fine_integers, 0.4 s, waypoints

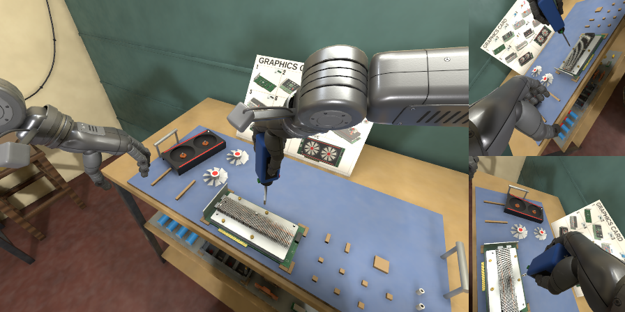R 470 0 210, -1 0 -100, 91 42 -1, 36, tips 16 21 124, 21 72 125, 5 72 125, -12 66 121, -28 67 109. L 412 290 182, 0 0 -100, -65 76 1, 58, tips 15 -10 124, 21 -83 126, 4 -83 125, -12 -84 122, -27 -85 109. Base. Camera 146 14 516, 73 12 -68, 14 -99 -2
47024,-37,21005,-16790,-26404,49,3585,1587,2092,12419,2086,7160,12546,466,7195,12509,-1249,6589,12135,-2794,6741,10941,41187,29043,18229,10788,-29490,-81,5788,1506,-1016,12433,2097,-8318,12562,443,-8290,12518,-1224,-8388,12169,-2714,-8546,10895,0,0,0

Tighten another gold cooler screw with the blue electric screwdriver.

49403,5871,21738,-16881,-26328,114,2111,1587,5592,11119,1984,4997,11936,392,6056,12144,-1147,6295,12048,-2786,6727,10938,41223,29152,18171,10791,-29490,-76,5796,1502,-1027,12434,2092,-8405,12557,445,-8295,12513,-1221,-8406,12171,-2705,-8552,10892,13,-8,5
